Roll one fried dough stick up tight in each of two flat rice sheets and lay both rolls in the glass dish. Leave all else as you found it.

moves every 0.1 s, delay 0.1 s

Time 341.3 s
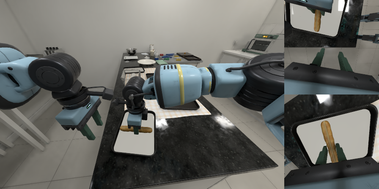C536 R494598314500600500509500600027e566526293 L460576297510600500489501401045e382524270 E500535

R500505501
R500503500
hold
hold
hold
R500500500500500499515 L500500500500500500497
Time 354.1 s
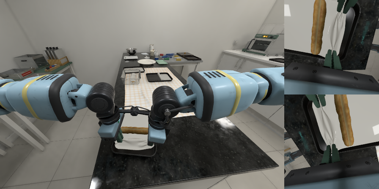C536 R508598298486599499510503600005e590525288 L477597302512599496491498400004e396534283 E500535

R501492506494500500500 L500493505493500501500
R500493507493500501500 L501493506493500501500e507496503
R500494507492500501500 L501493506492500501500
R501495507491500501500 L501494507491500501500
R501497506489500501500 L501496508489500501500
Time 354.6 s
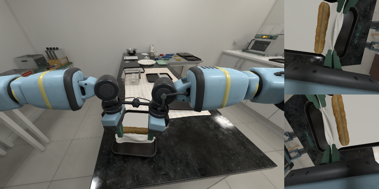C536 R508595302485598486509516598005e589528289 L478595305510598483491484402004e400534286 E500535

R501496508489500501500 L501497508489500501500
R502497509489500501500 L500499508489500501500
R502498509490500501500 L500499508490500501500
R501498507490500501500 L501499508490500501500
R500499507490500500500 L501500507490500501500
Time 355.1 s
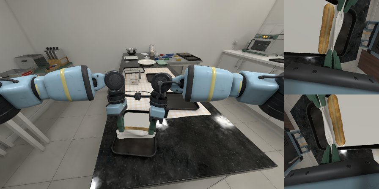C536 R509593307483593466509536593005e587533291 L478593309509593464491464407004e407537289 E500535

R500501507491500500500 L500500506491500501500
R500501506492500501500 L500500506492500501500
R500501505493500501500 L501500505493500501500
R500501504493500501500 L501501505494500501500
R500501504494500501500 L500501504494500501500
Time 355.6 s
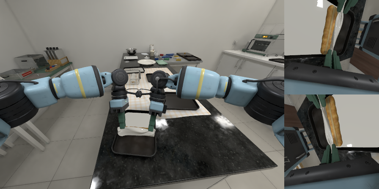C536 R509593310482586452508550586005e583538293 L478593313508586449492450414004e414541292 E500535

R500501505494500500500 L500502504494500501500
R500501504494500500500 L500502504494500500500
R500501502 L500501503
hold
hold
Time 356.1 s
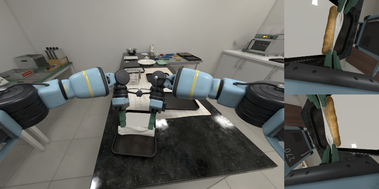C536 R509593312481581445508558581005e579542294 L479594314507581442492442419004e419544293 E500535

hold
R501500502 L500501503e502496500
R501500504e498497500 L500501505
R501500506 L501500505500500501500
R501499507 L502499505
